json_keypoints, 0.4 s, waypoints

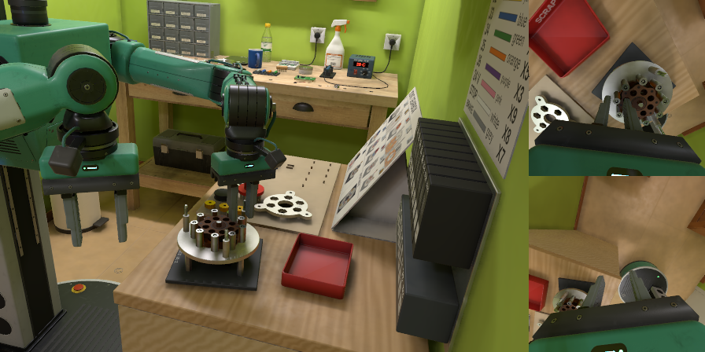R 460 -431 182, 0 0 -100, -88 -48 0, 46. L 591 -173 102, -1 0 -100, -78 -62 0, 24. Camera 766 -878 503, -17 90 -41, 98 21 6
{"right": {"points": [460.2, -431.4, 302.5, 489.2, -415.6, 182.5, 431.3, -447.2, 182.5]}, "left": {"points": [592.0, -173.3, 222.3, 574.3, -186.5, 102.3, 608.3, -159.3, 102.2]}}

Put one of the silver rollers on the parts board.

{"right": {"points": [460.2, -431.5, 302.4, 489.2, -415.6, 182.4, 431.3, -447.3, 182.4]}, "left": {"points": [592.2, -173.1, 216.2, 574.5, -186.4, 96.2, 608.5, -159.2, 96.1]}}
